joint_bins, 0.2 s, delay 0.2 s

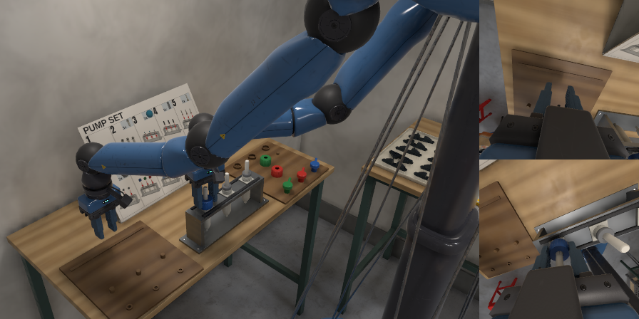R joints -48 28 59 -1 -87 60, 431 167 931, 1 -1 -100, -21 -98 1, 38. L joints 20 32 44 0 -76 -20, 573 394 888, 0 0 -100, 0 -100 0, 30. Torso joints 845. Base. Camera -261 859 1710, 53 -64 -55, -76 -65 2

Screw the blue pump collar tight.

128 127 130 127 128 184 94 128 128 128 128 128 128 80 128 128 128 128
